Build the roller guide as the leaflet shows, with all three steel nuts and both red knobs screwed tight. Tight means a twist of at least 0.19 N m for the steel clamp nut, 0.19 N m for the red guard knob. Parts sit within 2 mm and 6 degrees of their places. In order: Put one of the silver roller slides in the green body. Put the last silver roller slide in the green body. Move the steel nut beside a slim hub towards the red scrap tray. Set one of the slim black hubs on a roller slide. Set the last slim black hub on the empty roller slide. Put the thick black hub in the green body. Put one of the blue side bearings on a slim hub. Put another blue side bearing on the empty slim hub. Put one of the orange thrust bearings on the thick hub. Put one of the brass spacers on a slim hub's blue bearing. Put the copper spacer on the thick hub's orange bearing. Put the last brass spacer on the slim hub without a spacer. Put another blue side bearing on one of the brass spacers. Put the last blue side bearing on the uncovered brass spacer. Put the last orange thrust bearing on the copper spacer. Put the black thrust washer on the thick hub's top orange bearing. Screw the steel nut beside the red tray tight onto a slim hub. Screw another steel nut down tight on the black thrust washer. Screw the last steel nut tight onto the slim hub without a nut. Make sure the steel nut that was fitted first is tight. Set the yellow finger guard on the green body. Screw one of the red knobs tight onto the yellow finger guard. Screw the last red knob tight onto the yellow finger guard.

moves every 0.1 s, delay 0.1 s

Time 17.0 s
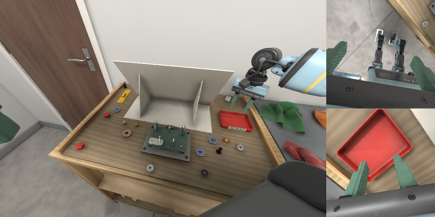C542 R586588352493599492424500564043e626539291 L445526262500600500594500533110e383506234

R510497554505494496500
R509499552505495497500
R510501549505495497500
R508505541504496497500
R504511528503498498500
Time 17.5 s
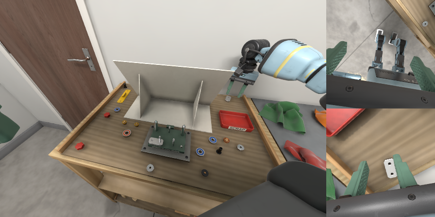C542 R592588379498600498417500556043e609538306 L445525262500600500594500533110e383506234

R501511515
R500506506502499499500
R499501502
hold
hold
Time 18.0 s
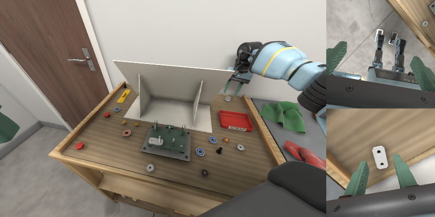C542 R593591385500600500416500555043e605539309 L445525262500600500594500533110e383506234

hold
R500510499
R501519498500501500500
R501524498
R501521499
